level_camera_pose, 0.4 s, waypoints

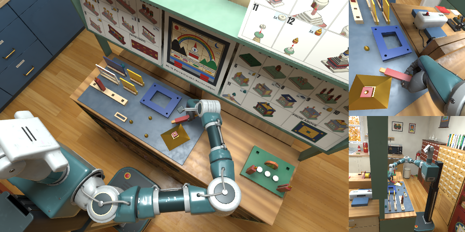R 20 959 400, -21 95 -23, -16 20 97, 7, tips 15 31 124, 16 61 125, 6 44 64, -10 41 57, -21 41 52. Base. Camera 1027, -4 92 39, 100 5 0
R505740350479595477484520597007t500500500i500500500m500500500r500500500l500500500 B500500500

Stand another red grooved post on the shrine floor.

R511735347500598482482517597000t501510497i501490497m500501498r501500500
